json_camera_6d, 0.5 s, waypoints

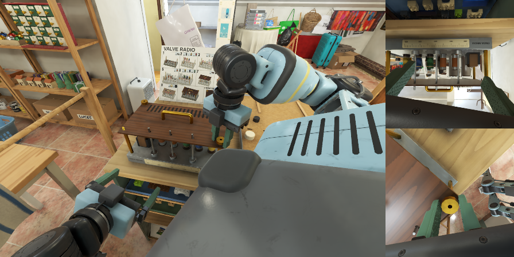R 81 32 460, -1 76 64, 69 47 -55, 30. L -148 140 412, 21 -21 96, -92 -37 12, 110. Base. Head -55 40. Camera 1326, 0 -77 -64
{"right": {"position": [0.081, 0.032, 0.460], "rotation": [0.721, -0.443, 0.532, 0.693, 0.468, -0.549], "gripper": 0.030}, "left": {"position": [-0.148, 0.140, 0.412], "rotation": [-0.325, 0.907, 0.270, -0.923, -0.366, 0.120], "gripper": 0.110}, "base": [0.000, 0.000, 0.000], "head": [-0.960, 0.697]}

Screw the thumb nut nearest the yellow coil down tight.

{"right": {"position": [0.081, 0.032, 0.460], "rotation": [0.722, -0.443, 0.531, 0.692, 0.469, -0.549], "gripper": 0.022}, "left": {"position": [-0.148, 0.140, 0.412], "rotation": [-0.325, 0.907, 0.270, -0.923, -0.366, 0.120], "gripper": 0.110}, "base": [0.000, 0.000, 0.000], "head": [-0.958, 0.697]}
